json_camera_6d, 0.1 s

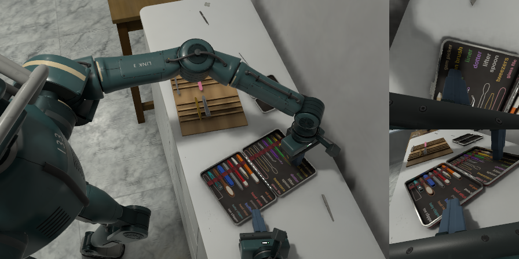R 159 221 961, -5 -57 82, 100 -4 3, 0. L 289 89 1056, 7 62 78, -84 46 -29, 0. Base. Camera 1747, 1 -53 -85
{"right": {"position": [0.159, 0.221, 0.961], "rotation": [-0.019, -0.821, -0.570, 0.999, -0.042, 0.028], "gripper": 0.000}, "left": {"position": [0.289, 0.089, 1.056], "rotation": [0.534, 0.641, -0.551, -0.843, 0.456, -0.287], "gripper": 0.000}, "base": [0.000, 0.000, 0.000]}

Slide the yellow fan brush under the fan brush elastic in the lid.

{"right": {"position": [0.158, 0.224, 0.964], "rotation": [-0.018, -0.827, -0.562, 0.999, -0.043, 0.030], "gripper": 0.000}, "left": {"position": [0.285, 0.083, 1.060], "rotation": [0.535, 0.642, -0.550, -0.842, 0.455, -0.289], "gripper": 0.000}, "base": [0.000, 0.000, 0.000]}
